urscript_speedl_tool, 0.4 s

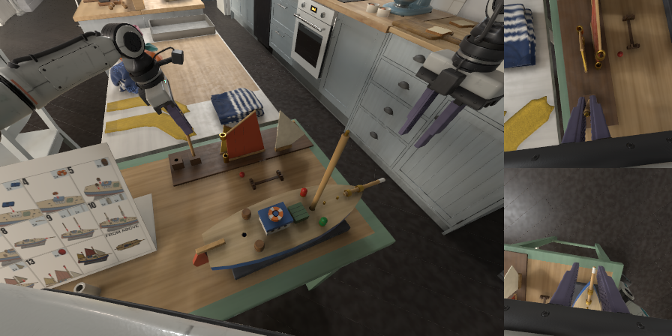R 382 332 370, -1 100 1, 37 1 -93, 36. L -197 413 494, 25 96 10, 37 0 -93, 9. Base. Head 9 51. Camera 570, 0 77 63, 100 0 0

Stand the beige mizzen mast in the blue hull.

speedl(in_tool([0.000, 0.000, 0.000, 0.00, 0.00, 0.00]), a=5) # right
rq_move(184) # right
speedl(in_tool([0.011, -0.001, -0.039, 0.00, 0.00, 0.00]), a=5) # left
rq_move(241) # left
set_base([0.000, 0.000, 0.000])
set_head([0.00, 0.00])
